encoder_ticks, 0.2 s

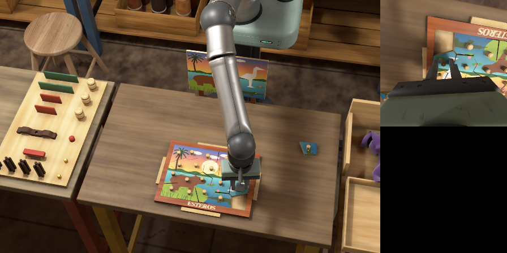R joints 4 66 28 62 -30 59 12, 701 119 31, 0 0 -100, 24 -97 0, 28. Torso joints 588. Base. Camera 1502 222 1480, -55 -17 -81, -22 97 -5
2088,2796,2367,2757,1707,2715,2181,28,588,0,0,2048

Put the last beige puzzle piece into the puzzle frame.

2090,2784,2370,2759,1710,2724,2177,28,588,0,0,2048
